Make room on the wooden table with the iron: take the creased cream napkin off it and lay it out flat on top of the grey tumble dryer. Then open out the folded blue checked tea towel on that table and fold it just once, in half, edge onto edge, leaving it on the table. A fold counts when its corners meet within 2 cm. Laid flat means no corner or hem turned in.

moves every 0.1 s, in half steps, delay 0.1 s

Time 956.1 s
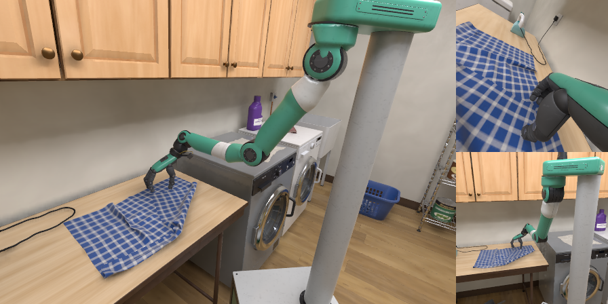C520 R428651517497600499410497456067t521514653i530602655m506602654

R503518503
R500514500
R500512500
hold
hold
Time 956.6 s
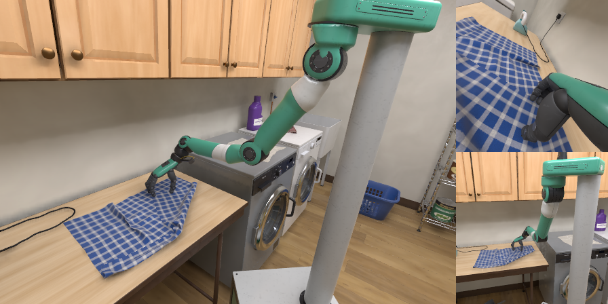C520 R428656517497600499411497455067t521514653i530602655m506602654

Rt500499500
hold
Rt500504500i500497500m500497500
R501502501t500505500i500495500m500495500
R503502503t500505500
R504502504497500500500t500505500i500495500m500495500
R506502503i500495500m500495500
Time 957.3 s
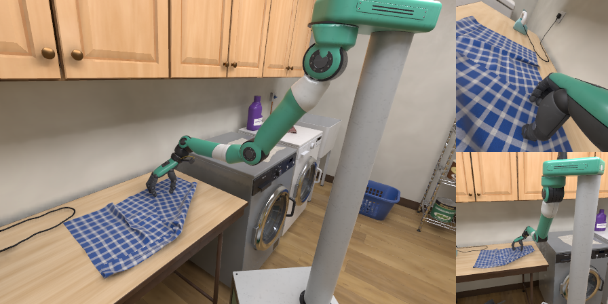C520 R429656518498600498411497455058t522518653i530597655m506597654

R506502503t499504500i500495500m500495500
R506502503499500501500t499504500i500495500m500495500
R507502504t499504500i500495500m500495500
R507502504497500503500t499504500i500495500m500495500
R506502503t499504500i500495500m500495500
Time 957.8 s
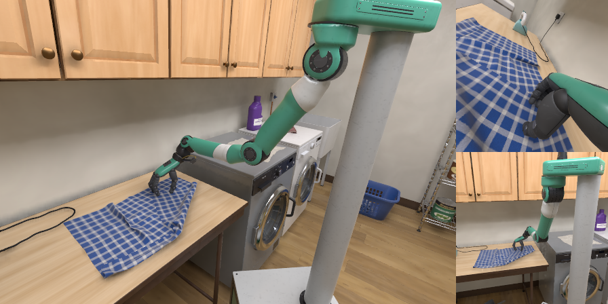C520 R430656518497600497411495455044t522524653i530588655m506589654

R507502504t499504500i500495500m500495500
R507502504497498503500t499504500i500495500m500495500
R507502504t499504500i500495500m500495500
R507502501499500499500t499504500i500495500m500495500
R507500501t499504500i500495500m500495500
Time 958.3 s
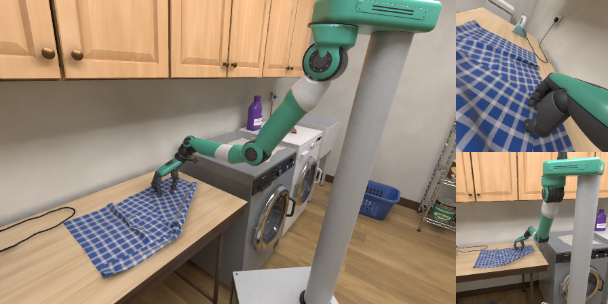C520 R432656519496600495411494455030t522531653i530581655m506581654

R504498501500500497500t500504500i500495500m500495500
R500496500t500504500i500495500m500495500
R499494499501500499500t500504500i500495500m500495500
R500494500t500505500i500495500m500495500
Rt500505500i500495500m500495500
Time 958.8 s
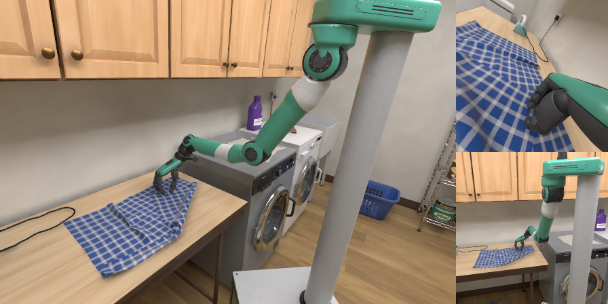C520 R433655519497600496411496455016t521537653i530573655m506574654

Rt500505500i500495500m500495500
Rt500505500i500494500m500495500
Rt500505500i500494500m500495500
Rt500505500m500495500
Rt500505500
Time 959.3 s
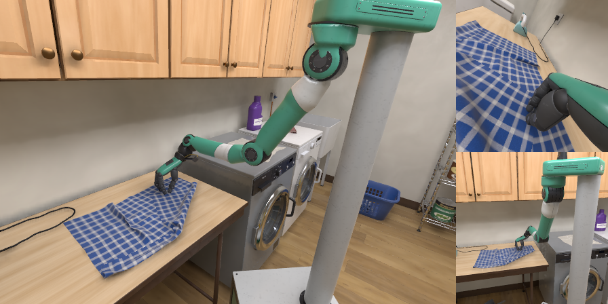C520 R433655519498600496411496455001t522544653i530565655m506566655

Rt500505500
Rt500505500
Rt500499500i500506500m500505500
R499500499t500493500i500509500m500511500
R494500497t500487500i500514500m500514500
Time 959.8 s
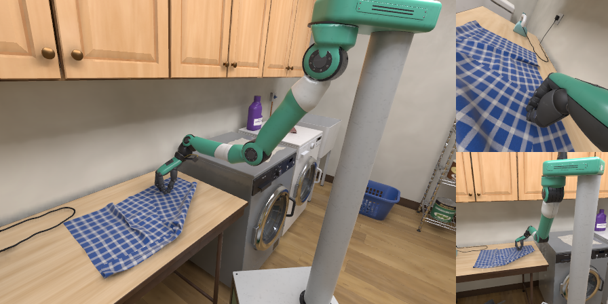C520 R433655519498600496411496455002t522546653i530569655m506569654

R494500497t500483500i500517500m500514500
R496498496501500499500t500482500i500519500m500516500
R496498496t500482500i500519500m500517500
R494498497t500485500i500514500m500517500
R494500497
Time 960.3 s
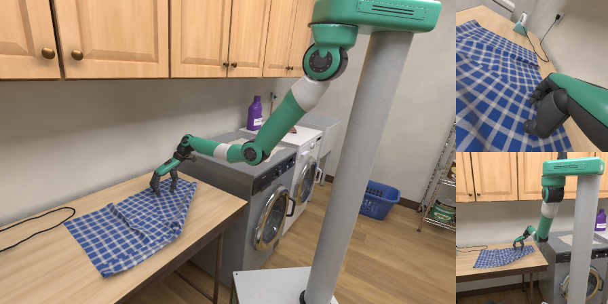C520 R431655518498600497411497455053t522521654i530596655m506594654

R494498497
R494498497
R494498497501500499500
R494500497
R494500497
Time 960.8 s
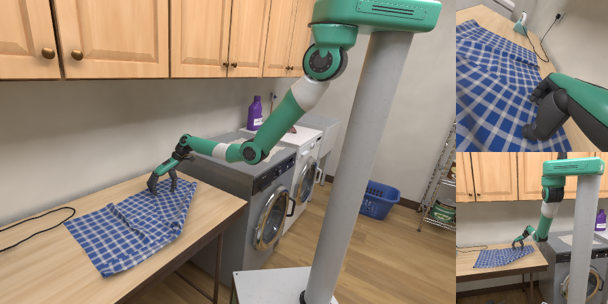C520 R429655518499600497411498455062t522516654i530599655m506600654

R496500496
R496500496
R496500496
R494500497
R497504500501500499500
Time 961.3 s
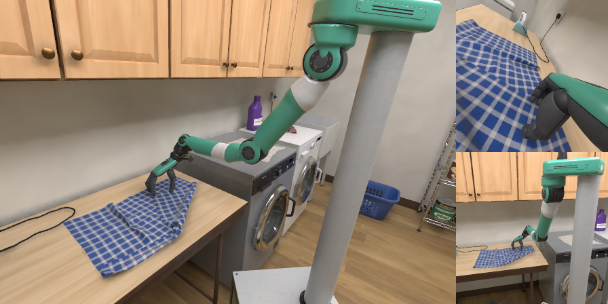C520 R428655517499600497411498455062t522516654i530599655m506600654

R500506500
R501508499
R500510500
hold
hold
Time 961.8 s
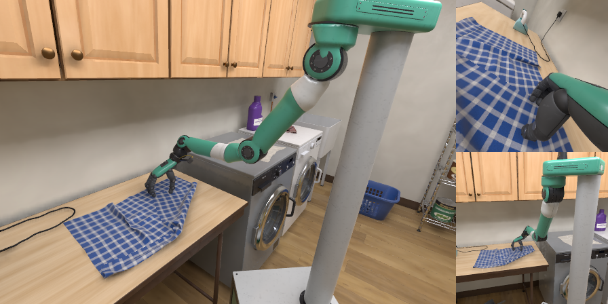C520 R428656517500600498411499455062t522516653i530599655m506599654

Rt499501499
Rm499500500
Rt499505500i500497500m499497501
R503502500501500501500t500506500i500495499m500495500
R506502500i500495500
R507502501t500504500i500495500m500495500
R507502504499500501500t500504500i500496500m500495500
R507502504i500495500m500495500
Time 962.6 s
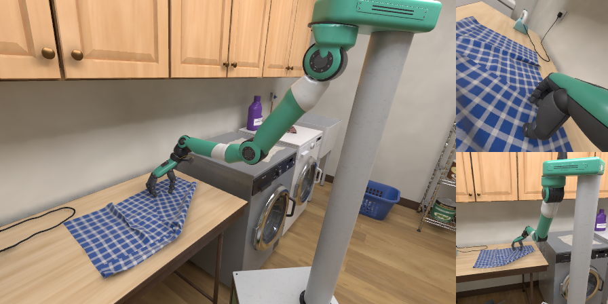C520 R429656517499600498411498454050t521522653i530593655m506594655

R506502503t500503500i500495500m500495500
R506502503497500500500t500503500i500495500m500495500
R506502503t500503500i500495500m500495500
R506502503499500501500t500503500i500495500m500495500
R507502501499500501500t500503500i500495500m500495500
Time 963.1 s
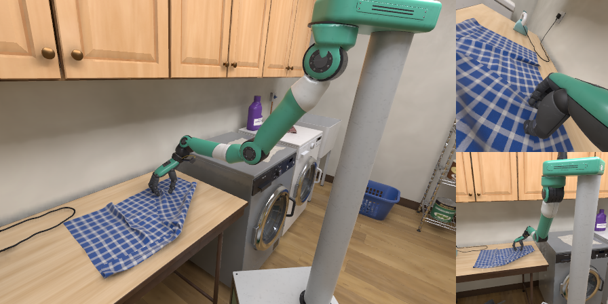C520 R430656518498600497411497454037t521528653i530585655m506586654

R509502503i500495500m500495500
R507502504499500501500t500503501i500495500m500495500
R507502504497500503500i500495500m500495500
R506502503t500503501i500495500m500495500
R504502501t500504500i500495500m500495500
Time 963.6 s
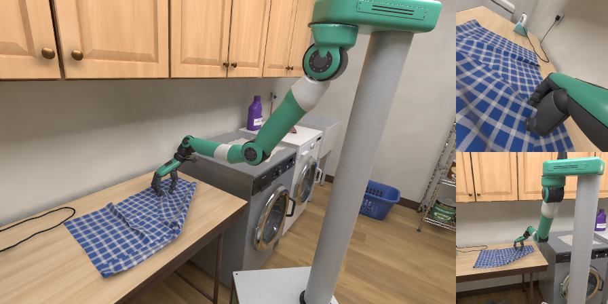C520 R432656519497600496411495454023t522534653i530578655m506578655

R503500500501500499500t500504500i500494500m500495500
Rt500505500i500494500m500495500
R500496500t500505500i500494500m500495500
Rt500505500i500494500m500495500
Rt500505500i500494500m500495500
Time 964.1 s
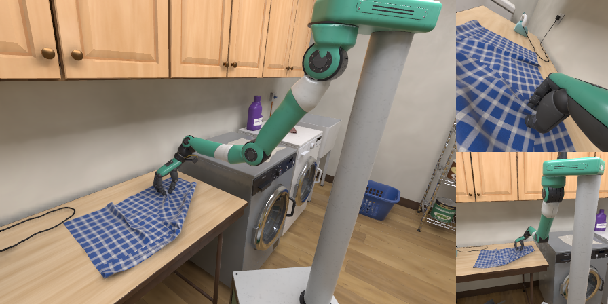C520 R432655519497600496411496454009t522540653i530569655m506571655

Rt500505500i500493500m500494500
Rt500506500i500493499m500494500
Rt500507500m500494500
Rt500510497i499493497m500497498
Rt501524492i499484494m501492496
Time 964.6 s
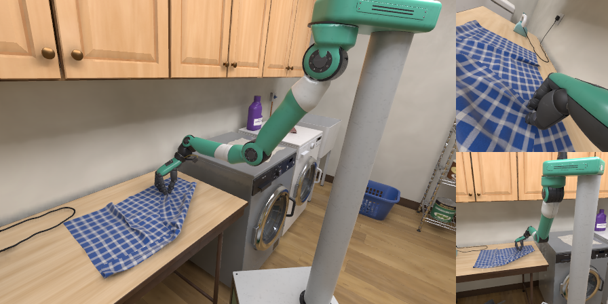C520 R432655519497600496411496454001t522543655i530564655m506564656

Rt503535486i498477490m501488494
Rt503537485i498475489m501487494
Rt503536484
hold
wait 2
R500486500
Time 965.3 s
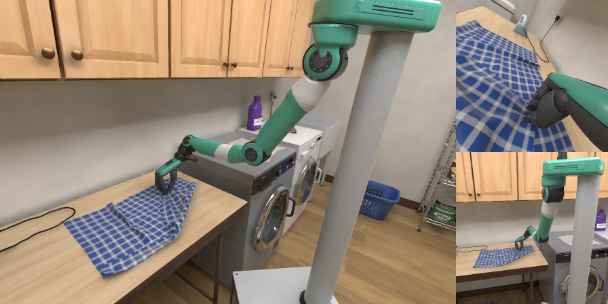C520 R432655519497600496411496454000t522545654i530563655m506561654

R503468500
R508452500501502499500
R516442498501506499500
R524434498503508497500
R534432499503510497500
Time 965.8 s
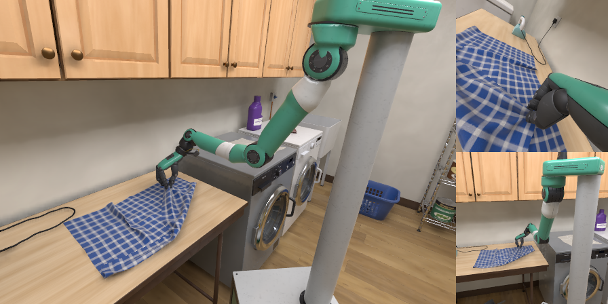C520 R435644519498600498410497457000t522545654i530563655m506560654

R544432500503512497500
R555440500501512493500
R566452500498516490500
R576464498495520490500
R582472498497520489500
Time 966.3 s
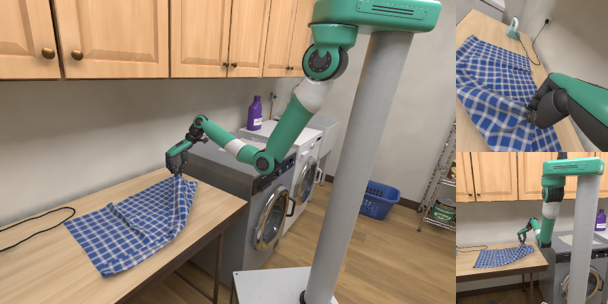C520 R450627518502600499405502470000t522545654i530563655m506560654

R582476498497520489500
R583486499495522487500
R585496498495522487500
R582508498495522487500
R579520498495522487500
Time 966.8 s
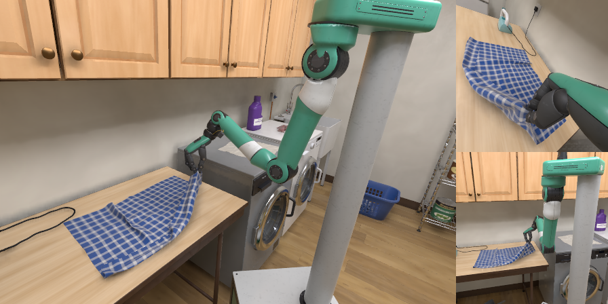C520 R474623517511599494401510489000t522545654i530563655m506560654

R575532499495522487500
R571540501497522489500
R566544500497522489500
R564546500497520489500
R555548500498518490500
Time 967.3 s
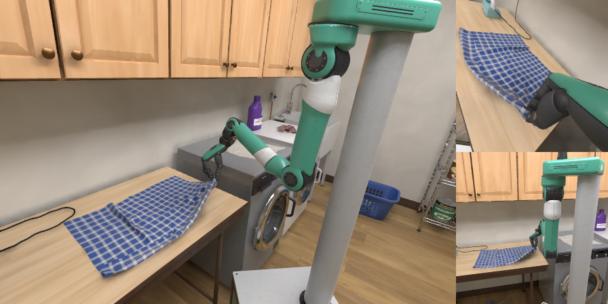C520 R494633516518597486403520510000t522545654i530563655m506560654

R547548500500518492500
R533544500500514494500
R520540499501508499500
R511538500501506499500
R508534500501504499500
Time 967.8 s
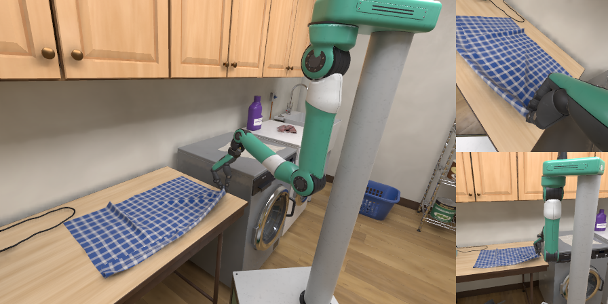C520 R504646516521596483406525522000t522545654i530563655m506560654

R506530500501504499500
R506526500503504500500
R503516500
hold
R500500500500500500500
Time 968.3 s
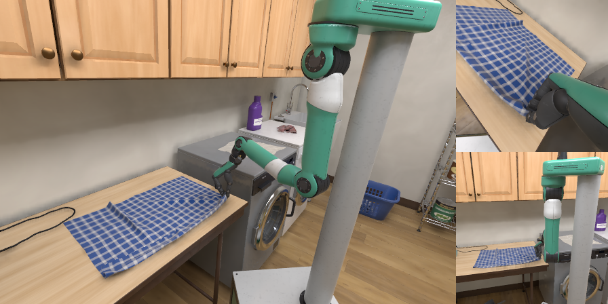C520 R506652516521596483407525525000t522545654i530563655m506560654

hold
Rt504536485m501491495
Rt502524491i499490496m500500498
Rt500499497i500510500m500518501
Rt500483499i500525500m500523501
Rt500477500i500525500m500527501
Ri500520499m500517500
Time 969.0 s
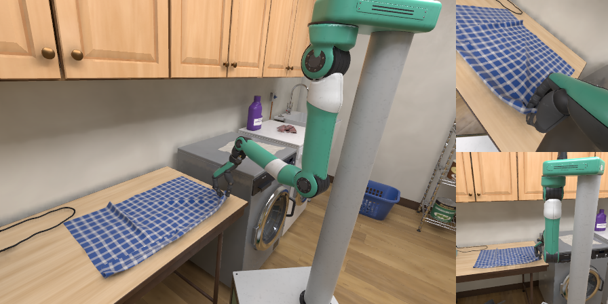C520 R506652516521596483407525525029t522533653i530583655m506583655

Rt500492500i500507499m500508499
hold
hold
hold
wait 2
R500504497508498488500
